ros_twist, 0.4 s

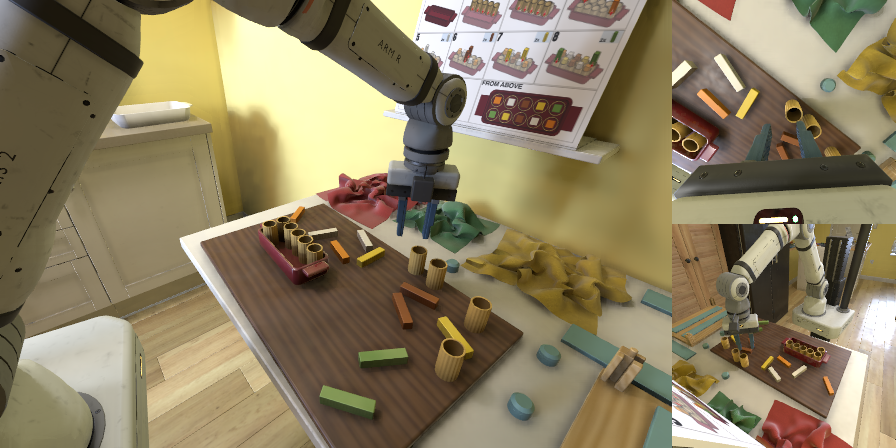R 649 33 111, 0 0 -100, 76 -65 0, 35. Camera 285 -316 404, 43 75 -51, 87 -49 1

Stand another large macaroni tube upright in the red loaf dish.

twist: {linear: {x: 0.023, y: -0.022, z: -0.017}, angular: {x: 0.00, y: -0.01, z: 0.00}}
gripper: {position: 0.035}
